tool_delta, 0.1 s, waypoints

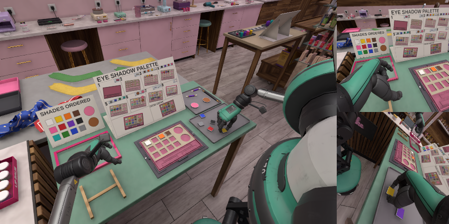R 297 639 609, 0 100 0, -92 0 -40, 11, tips 15 29 124, 16 66 125, 6 43 68, -10 40 61, -21 40 55. L -189 551 391, 46 82 34, 60 0 -80, 45, tips 15 -6 124, 15 -87 126, 6 -44 74, -10 -40 66, -22 -39 59. Base. Camera 658, 2 66 75, 100 -3 0

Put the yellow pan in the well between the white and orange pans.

R501502478500500500489t501505499i500495499m500501498r500501499l500500500 L500500501500499500501t500500500i500500500m500500500r500500499l500500500
